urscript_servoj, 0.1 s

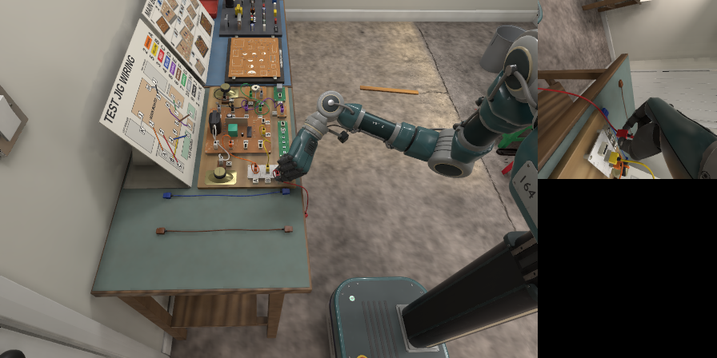R joints -11 15 29 101 -105 79 48, 431 -295 837, 72 4 -69, 0 100 6, 4, tips 15 32 124, 16 58 125, 7 45 63, -10 43 56, -22 42 51. Torso joints 777. Base. Camera 482 216 1550, -3 -57 -82, -100 2 1
servoj([-0.1983, 0.2678, 0.5137, 1.7561, -1.8329, 1.3813, 0.8423])
rq_move(245)
set_thumb([0.015, 0.032, 0.124])
set_index([0.016, 0.058, 0.125])
set_middle([0.007, 0.045, 0.063])
set_ring([-0.010, 0.043, 0.056])
set_little([-0.022, 0.042, 0.051])
set_torso([0.777])
set_base([0.000, 0.000, 0.0000])

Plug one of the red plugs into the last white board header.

servoj([-0.1878, 0.2773, 0.5148, 1.7379, -1.8285, 1.3823, 0.8368])
rq_move(255)
set_thumb([0.016, 0.046, 0.120])
set_index([0.018, 0.045, 0.121])
set_middle([0.007, 0.045, 0.062])
set_little([-0.021, 0.042, 0.051])
